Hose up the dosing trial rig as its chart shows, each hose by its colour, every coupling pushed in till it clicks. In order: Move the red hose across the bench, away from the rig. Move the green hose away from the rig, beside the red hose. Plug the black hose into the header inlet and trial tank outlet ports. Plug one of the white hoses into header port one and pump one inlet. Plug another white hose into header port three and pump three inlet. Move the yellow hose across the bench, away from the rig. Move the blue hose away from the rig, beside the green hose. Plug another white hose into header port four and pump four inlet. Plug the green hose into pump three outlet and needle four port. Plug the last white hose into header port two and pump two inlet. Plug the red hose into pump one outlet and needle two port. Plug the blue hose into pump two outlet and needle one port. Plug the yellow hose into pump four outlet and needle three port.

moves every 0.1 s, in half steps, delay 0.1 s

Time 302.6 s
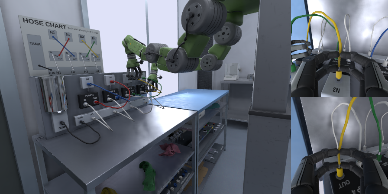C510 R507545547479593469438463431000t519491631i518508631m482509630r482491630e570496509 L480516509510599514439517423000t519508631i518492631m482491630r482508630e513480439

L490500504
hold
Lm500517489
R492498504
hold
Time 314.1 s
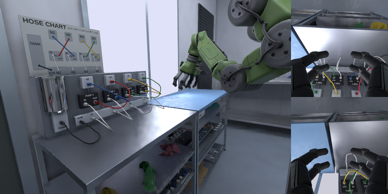C510 R572533502476595520435500424050t519467632i518533631m482533632r482467632e634514444 L545526451469591527437502422050t519533632i518467632m482467632r482533632e576511371

hold
hold
hold
hold
hold
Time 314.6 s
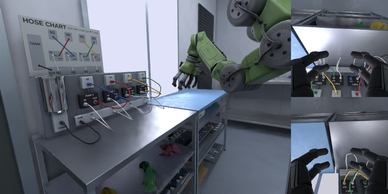C510 R571533502477595520435500424050t519467632i518533631m482533632r482467632e634514444 L545526452469591527437502422050t519533632i518467632m482467632r482533632e576511371

hold
hold
hold
hold
hold
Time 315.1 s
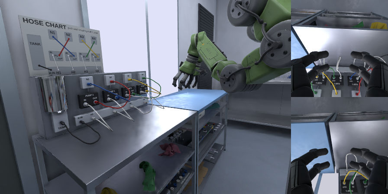C510 R571533502477595520435500424050t519467632i518533631m482533632r482467632e634514444 L545526452469591527437502422050t519533632i518467632m482467632r482533632e576511371

hold
hold
hold
hold
hold
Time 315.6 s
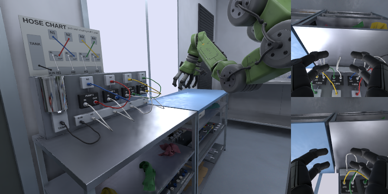C510 R571533502476595520435500424050t519467632i518533631m482533632r482467632e634514444 L545526452469591527437502422050t519533632i518467632m482467632r482533632e576511371

done
